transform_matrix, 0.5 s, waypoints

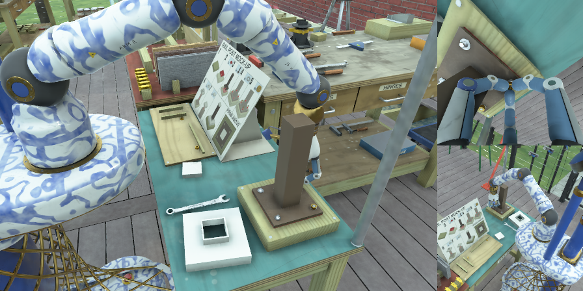R 590 -110 818, -7 -4 -100, 97 22 -8, 8, tips 0 -11 132, 11 6 132, -11 6 132. Base. Camera 224 -611 1349, 25 78 -57, 95 -31 -2
matrix: -0.224 0.972 -0.073 0.590 0.974 0.222 -0.042 -0.110 -0.024 -0.081 -0.996 0.818; gripper: 0.008; thumb: 0.000 -0.011 0.132; index: 0.011 0.006 0.132; middle: -0.011 0.006 0.132
base: 0.000 0.000 0.000

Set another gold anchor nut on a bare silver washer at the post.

matrix: 0.278 0.957 -0.083 0.589 0.953 -0.286 -0.102 -0.111 -0.122 -0.050 -0.991 0.817; gripper: 0.000; thumb: 0.000 -0.009 0.130; index: 0.007 0.005 0.130; middle: -0.007 0.004 0.130
